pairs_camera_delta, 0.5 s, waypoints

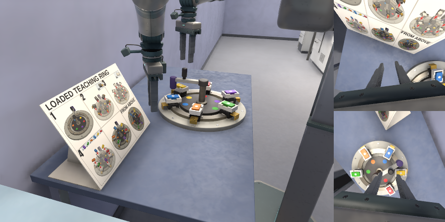R 93 -246 1115, 0 89 46, -55 -39 74, 50. L -50 -21 857, -1 88 47, -21 -46 86, 41. Base. Camera 546, 1 -89 -46

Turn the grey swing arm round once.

R: position x=-6 y=+14 z=+10 rotation rx=+0.3 ry=-1.9 rz=-0.6 | L: position x=-5 y=+10 z=-15 rotation rx=-0.1 ry=-0.9 rz=-0.3 grip=-1 | base forward=+0 left=+0 turn_left=+0.0
